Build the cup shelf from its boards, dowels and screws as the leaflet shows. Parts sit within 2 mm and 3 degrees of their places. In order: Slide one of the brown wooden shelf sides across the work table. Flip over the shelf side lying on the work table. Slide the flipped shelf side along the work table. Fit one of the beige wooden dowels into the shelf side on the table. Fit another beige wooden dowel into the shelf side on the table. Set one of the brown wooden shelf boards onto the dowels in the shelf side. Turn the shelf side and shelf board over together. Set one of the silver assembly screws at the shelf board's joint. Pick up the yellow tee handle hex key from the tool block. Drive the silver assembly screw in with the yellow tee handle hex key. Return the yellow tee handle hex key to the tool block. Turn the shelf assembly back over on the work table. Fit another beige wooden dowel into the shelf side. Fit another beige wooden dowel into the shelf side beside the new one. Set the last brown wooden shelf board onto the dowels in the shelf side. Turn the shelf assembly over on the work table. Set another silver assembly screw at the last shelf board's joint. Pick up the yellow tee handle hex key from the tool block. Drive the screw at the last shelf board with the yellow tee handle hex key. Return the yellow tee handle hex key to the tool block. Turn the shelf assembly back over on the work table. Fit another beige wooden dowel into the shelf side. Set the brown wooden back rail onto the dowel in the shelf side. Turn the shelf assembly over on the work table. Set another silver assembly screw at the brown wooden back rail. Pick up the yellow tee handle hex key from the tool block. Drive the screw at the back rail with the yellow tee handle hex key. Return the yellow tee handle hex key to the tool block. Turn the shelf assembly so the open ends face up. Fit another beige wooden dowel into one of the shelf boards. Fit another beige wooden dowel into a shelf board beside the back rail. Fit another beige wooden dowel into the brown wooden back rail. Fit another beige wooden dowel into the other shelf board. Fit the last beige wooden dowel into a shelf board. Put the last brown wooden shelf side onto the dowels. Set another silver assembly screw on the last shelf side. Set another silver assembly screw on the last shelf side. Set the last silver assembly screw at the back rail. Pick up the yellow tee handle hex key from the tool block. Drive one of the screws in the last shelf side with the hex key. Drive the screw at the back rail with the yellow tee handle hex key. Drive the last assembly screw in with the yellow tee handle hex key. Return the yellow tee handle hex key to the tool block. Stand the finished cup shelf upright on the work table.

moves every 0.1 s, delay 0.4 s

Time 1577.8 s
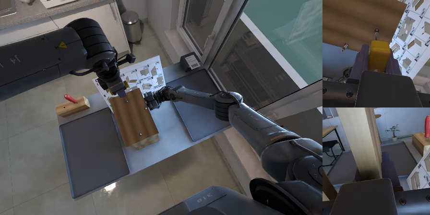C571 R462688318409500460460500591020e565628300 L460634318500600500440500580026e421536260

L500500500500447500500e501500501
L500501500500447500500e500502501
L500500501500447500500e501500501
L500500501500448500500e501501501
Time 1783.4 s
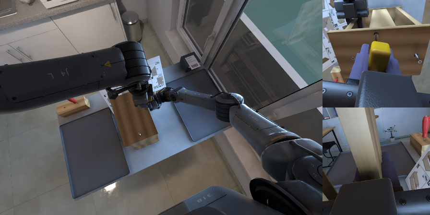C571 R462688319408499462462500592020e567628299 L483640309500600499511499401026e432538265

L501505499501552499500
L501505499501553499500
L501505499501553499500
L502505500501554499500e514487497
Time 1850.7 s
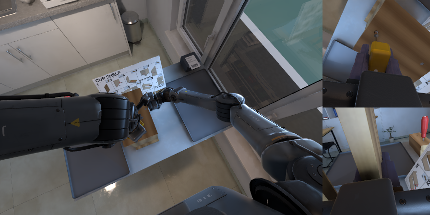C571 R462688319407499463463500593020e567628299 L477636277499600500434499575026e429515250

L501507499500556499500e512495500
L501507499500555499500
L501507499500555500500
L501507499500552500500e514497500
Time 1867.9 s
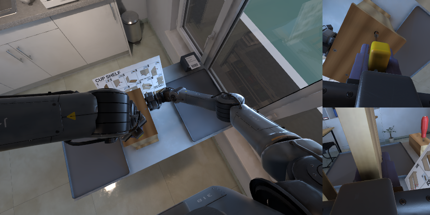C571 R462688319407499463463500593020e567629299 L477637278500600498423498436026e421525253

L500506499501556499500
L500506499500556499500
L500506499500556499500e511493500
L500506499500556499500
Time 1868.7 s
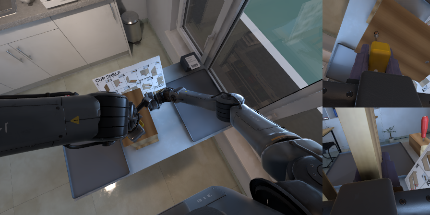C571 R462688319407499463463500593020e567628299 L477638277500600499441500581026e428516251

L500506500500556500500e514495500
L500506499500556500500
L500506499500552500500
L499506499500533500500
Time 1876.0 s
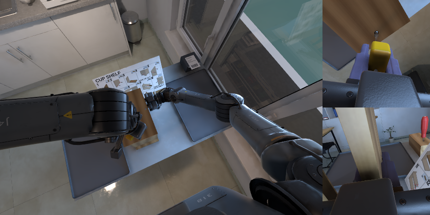C571 R462688319407499463463500593020e567629299 L477638278500600500589500454026e415534255

L500506500500503500500
L500506500500521500500
L500507499501540500500e505496500
L500507499501549500500
L500507499501550500500
L500507500501538500500e506496501
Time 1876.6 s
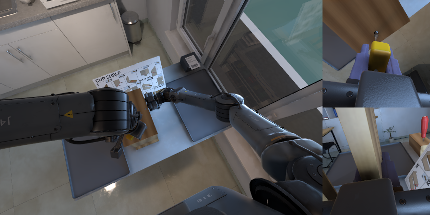C571 R462688319407499463463500593020e567629299 L477638278500600499588500453026e415535256

L500507500501526500500
L500507500501521500500
L500507500501519500500
L500507499501519500500
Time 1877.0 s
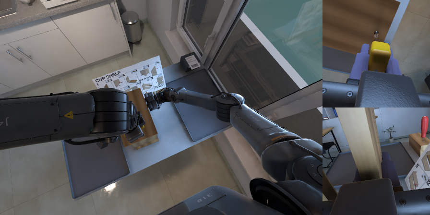C571 R462688319407499463463500593020e567629299 L477638278500600499542499409026e417531255

L500506499501519500500
L500507500501519500500
L500507500500519500500e505498502
L501507500501519500500
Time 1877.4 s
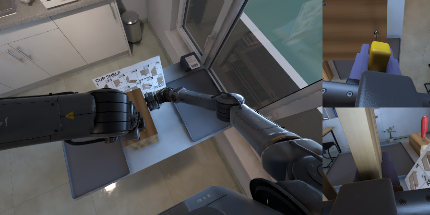C571 R462688319407499463463500593020e567629299 L477638278500600499513499401026e418530255

L501507500501520500500
L501507500501520500500
L500507500501521500500
L500507499501533499500e505497500
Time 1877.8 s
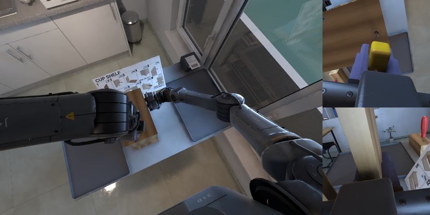C571 R462688319407499463463500593020e567629299 L477638278500600499488499401026e419528254

L500507499501546499500
L501507499501551500500
L501506500501552500500e509494501
L500506500500553499500
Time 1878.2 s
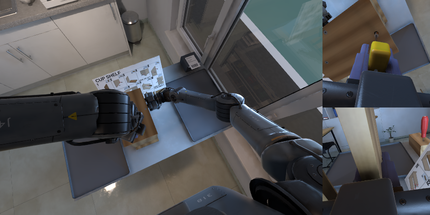C571 R462688319407499463463500593020e567629299 L477638278499600499461499408026e420527254

L500506500500553499500e508494500
L501506500501553499500
L501506500501552499500
L501506500501552499500e511493500
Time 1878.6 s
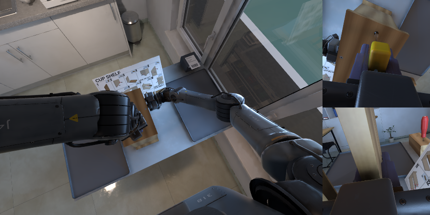C571 R462688319407499463463500593020e567628299 L477638277499600499411499454026e423523253

L500507500501553499500
L500507500501553499500
L500507500501553499500e511495500
L500507500501553500500
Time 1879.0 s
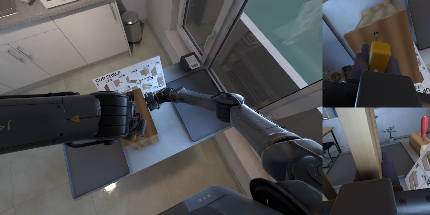C571 R462688319407499463463500593020e567629299 L477638277499600499404500528026e426520252

L500507500501552500500
L500507500501552500500
L500507500501553500500e514495500
L500507500501553500500
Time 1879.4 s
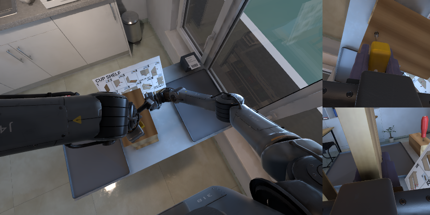C571 R462688319407499463463500593020e567629299 L477639277500600499451501587026e430516251

L500507500501553500500e507500502
L500507500501553500500e502504504
L500507500501549500500
L500507500501532500500
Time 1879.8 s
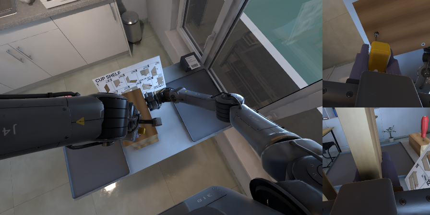C571 R462688319407499463463500593020e567629299 L476639277500600499524501597026e434512250

hold
hold
hold
L500503500501501500500
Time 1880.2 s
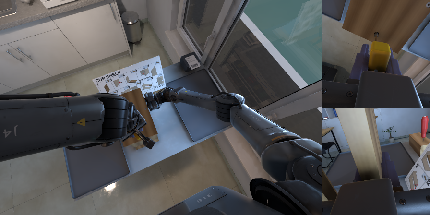C571 R462688319407499463463500593020e567628299 L476638278500600500583500555026e436511249

L500500500501499500500
L501497500
L501495501500496500500
L501496501500478500500
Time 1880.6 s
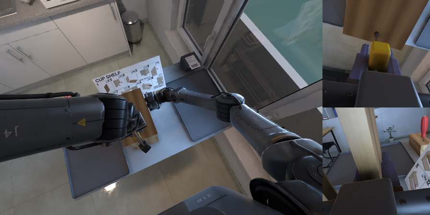C571 R462688319407499463463500593020e567629299 L476638278500600500588500548026e436511249

L500498500500458500500
L500500499500449500500e490507503
L500500499500447500500
L500500499500447500500
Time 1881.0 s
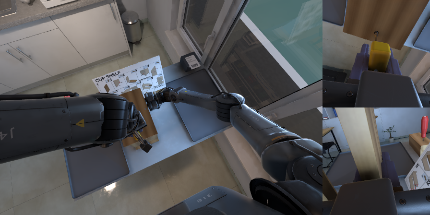C571 R462688319407499463463500593020e567628299 L477637278500600500583500555026e436510248

L500500500500447500500e491508503
L500500500500448500500
L501500500500448500500
L501501500500447501500e493509504
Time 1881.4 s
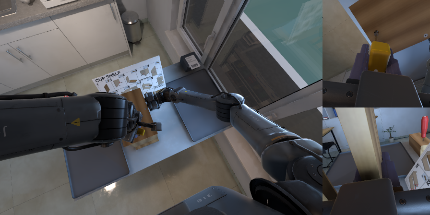C571 R462688319407499463463500593020e567628299 L477637277500600500521500598026e431513249

L501501500500447501500
L500500500501447500500e493508503
L500500500501447500500
L501500500500448500500
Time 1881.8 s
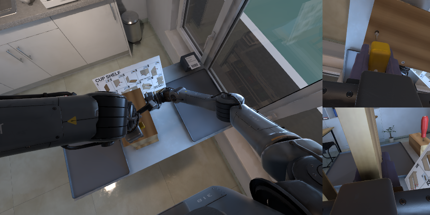C571 R462688319407499463463500593020e567628299 L477637277500600500443500582026e427517251

L501500500500448500500e494509503
L500500500500447500500
L500500501500447500500e494509502
L499500501500447500500
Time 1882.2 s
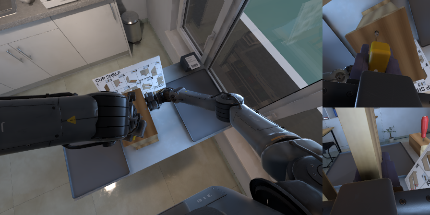C571 R462688319407499463463500593020e567629299 L477637277500600500401500515026e423521252

L500500500500447500500e495509503
L500501500500447500500
L500501501500448500500e496509503
L500500501500448500500
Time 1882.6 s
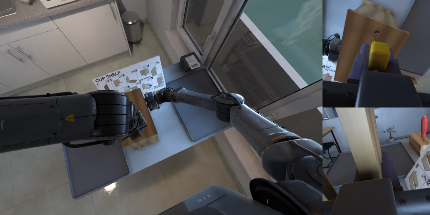C571 R462688319407499463463500593020e567629299 L477637278500600500421500438026e420525253

L500499500500447500500
L499500500500447500500e495508501
L499500500500447500500
L500500500500447500500
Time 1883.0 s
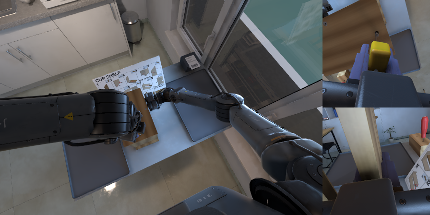C571 R462688319407499463463500593020e567629299 L477637278500600500491500400026e417530254

L500500500500451500500e497507501
L500500500500470500500
L499499500500490500500
hold
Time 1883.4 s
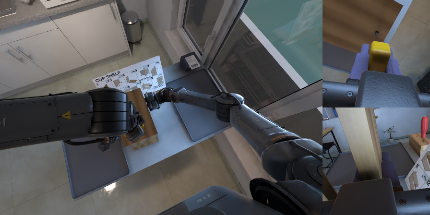C571 R462688319407499463463500593020e567629299 L477637278500600500566500425026e415534255

hold
L500501499
hold
L500501499
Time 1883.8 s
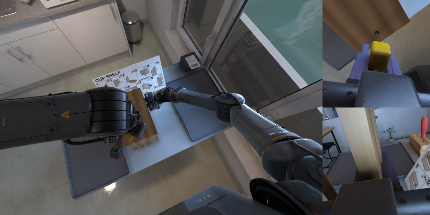C571 R462688319407499463463500593020e567628299 L477637278500600500589500455026e414535255

L500502499
L500503499
L500503500
L500504500
